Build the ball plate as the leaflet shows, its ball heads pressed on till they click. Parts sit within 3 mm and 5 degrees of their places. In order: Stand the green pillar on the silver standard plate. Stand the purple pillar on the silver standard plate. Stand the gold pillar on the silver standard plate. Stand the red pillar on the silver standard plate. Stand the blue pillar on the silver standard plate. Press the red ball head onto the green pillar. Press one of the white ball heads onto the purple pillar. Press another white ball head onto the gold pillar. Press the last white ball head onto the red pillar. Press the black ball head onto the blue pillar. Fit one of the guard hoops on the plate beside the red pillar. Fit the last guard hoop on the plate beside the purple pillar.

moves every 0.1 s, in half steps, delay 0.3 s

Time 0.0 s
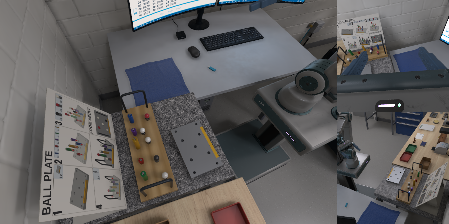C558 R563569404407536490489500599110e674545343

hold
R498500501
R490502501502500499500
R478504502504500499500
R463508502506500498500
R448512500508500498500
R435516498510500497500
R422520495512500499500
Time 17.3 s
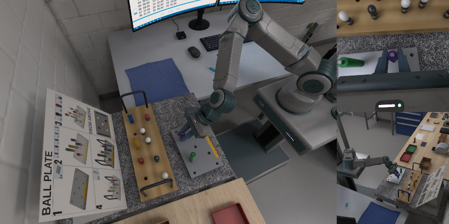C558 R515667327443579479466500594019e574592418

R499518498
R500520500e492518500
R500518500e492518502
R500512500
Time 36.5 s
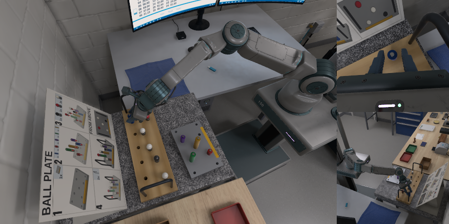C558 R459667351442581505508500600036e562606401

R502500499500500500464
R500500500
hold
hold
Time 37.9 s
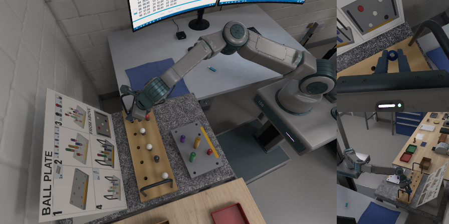C558 R459660350442581504507500600019e563601402

R607498474499482498500
R607500474499482498500
R607498474499482498500
R606498472499480498500e534470532
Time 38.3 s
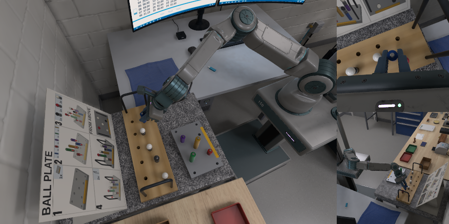C558 R479659345441581497495500600019e571592413

R607498474500480500500e533474528
R607500474500482500500e532474524
R607500474499482498500e528476519
R603498473499482498500e527476515
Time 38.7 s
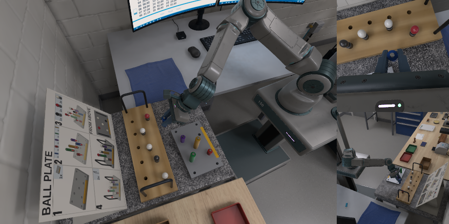C558 R502659340442581489482500598019e579585419

R585498478499486498500e520482511
R562500485500490500500
R533500493500494500500
hold
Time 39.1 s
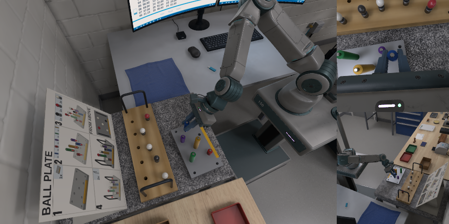C558 R523659334444581482469500595019e584580422

hold
hold
R511512503
R523524508
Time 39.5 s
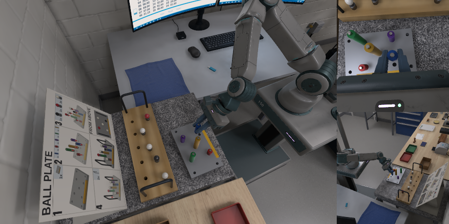C558 R530658333445581480466500594019e585579423

R521526509
R514522506
R507518502
R502512501
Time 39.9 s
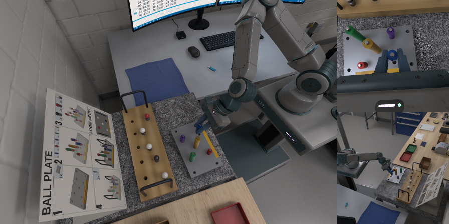C558 R532662334445581480466500594019e585581424

R502514499
R502518499
R500520500
R500518500
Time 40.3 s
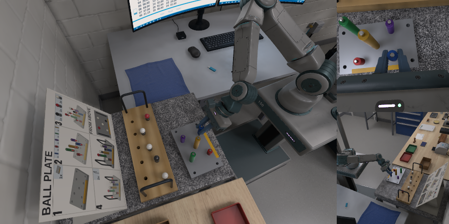C558 R534665334445581480466500594019e584582424

R500510500
R500504500
hold
hold
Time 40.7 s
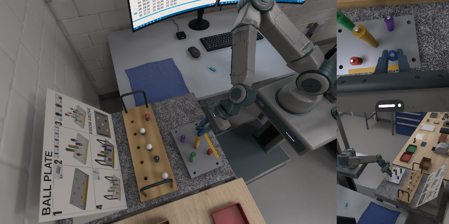C558 R534669334445581480466500594019e582584424

R500504500500500500513
hold
hold
hold
R500484500e507494504
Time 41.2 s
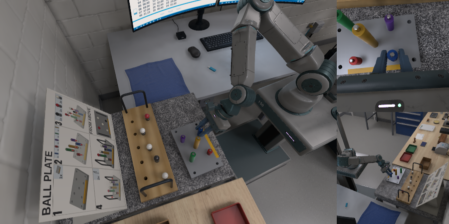C558 R534670334445581480466500594032e582584424

R500456500e520476505
R499428502e537456504
R498408501e547446505
R481408507500502500506e543458505
